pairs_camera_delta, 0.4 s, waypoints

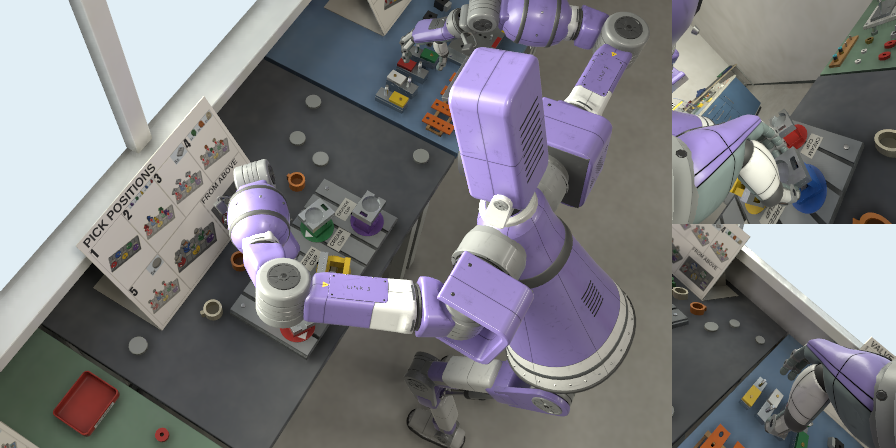R 206 -384 1826, -2 46 89, -93 -33 15, 63, tips 15 8 125, 23 86 125, 6 86 126, -10 40 66. L -123 87 1659, -1 45 90, -50 -78 38, 44, tips 15 -16 124, 23 -75 125, 7 -75 125, -10 -42 56. Base. Camera 1623, 2 -46 -89

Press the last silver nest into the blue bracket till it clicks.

R: position x=+0 y=+0 z=+0 grip=-1 thumb thumb_x=+0 thumb_y=+0 thumb_z=+0 index index_x=+0 index_y=+0 index_z=+0 middle middle_x=+0 middle_y=+1 middle_z=+0 ring ring_x=+0 ring_y=+0 ring_z=+0 | L: position x=+0 y=+4 z=+8 grip=-15 thumb thumb_x=+4 thumb_y=-35 thumb_z=-10 index index_x=-2 index_y=+17 index_z=-4 middle middle_x=-1 middle_y=+18 middle_z=-5 ring ring_x=+0 ring_y=-1 ring_z=+0
